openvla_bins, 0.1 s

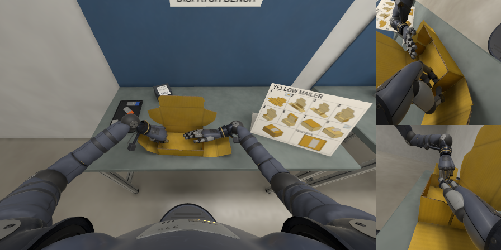R 65 124 695, -48 78 40, -87 -45 -19, 29, tips 55 104 74, 26 143 97, 4 153 102, -18 145 97, -40 124 85. L -149 95 700, -6 45 89, -100 -6 -4, 0, tips 18 -36 105, 20 -50 106, 6 -44 63, -10 -41 57, -22 -41 52. Base. Head 0 52. Camera 647, 0 -62 -78

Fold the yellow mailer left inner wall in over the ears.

127 127 131 137 128 130 78 128 128 128 128 128 128 128 128 128 128 128 128 127 129 127 128 128 128 128 128 128 0 128 128 128 128 128 128 128 128 128 128 128 128 128 128 128 128 128 128 128 128
